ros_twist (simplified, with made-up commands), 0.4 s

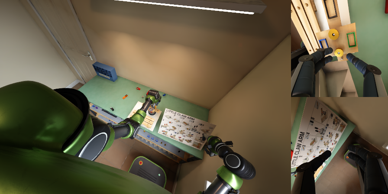R 400 -242 1151, 26 -1 -97, -75 -63 -19, 41, tips 0 -30 145, 12 28 147, -12 29 147. L 631 199 960, -10 3 -99, 94 -31 -10, 34, tips 0 26 145, 12 -25 147, -12 -25 146. Base. Camera 99 34 1824, 54 28 -79, 46 -89 0

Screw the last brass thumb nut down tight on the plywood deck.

right_twist: {linear: {x: 0.000, y: 0.000, z: 0.000}, angular: {x: 0.00, y: 0.00, z: 0.00}}
right_gripper: {position: 0.042}
right_thumb: {thumb_x: 0.000, thumb_y: 0.000, thumb_z: 0.000}
right_index: {index_x: 0.000, index_y: 0.000, index_z: 0.000}
right_middle: {middle_x: 0.000, middle_y: 0.000, middle_z: 0.000}
left_twist: {linear: {x: 0.000, y: 0.109, z: 0.013}, angular: {x: 0.00, y: 0.00, z: 0.42}}
left_gripper: {position: 0.034}
left_thumb: {thumb_x: 0.000, thumb_y: 0.000, thumb_z: 0.000}
left_index: {index_x: 0.000, index_y: 0.000, index_z: 0.000}
left_middle: {middle_x: 0.000, middle_y: 0.000, middle_z: 0.000}
cmd_vel: {linear: {x: 0.000, y: 0.000}, angular: {z: 0.000}}
